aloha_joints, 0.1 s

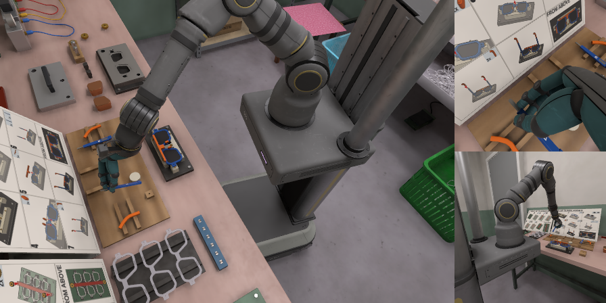R joints 22 42 38 100 118 -26 -53, 578 106 917, 21 61 -77, 51 -73 -45, 4, tips 13 29 104, 20 46 105, 5 45 105. Torso joints 588. Base. Camera 461 498 1580, -23 -52 -82, -95 29 9
[0.379, 0.739, 0.666, 1.751, 2.064, -0.458, -0.930, 0.05, 0.013, 0.029, 0.104, 0.020, 0.046, 0.105, 0.005, 0.045, 0.105, 0.588, 0.000, 0.000, 0.000]

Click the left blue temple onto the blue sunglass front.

[0.602, 0.721, 0.770, 1.890, 2.082, -0.188, -1.025, 0.00, 0.014, 0.039, 0.101, 0.019, 0.041, 0.103, 0.005, 0.041, 0.103, 0.588, 0.000, 0.000, 0.000]
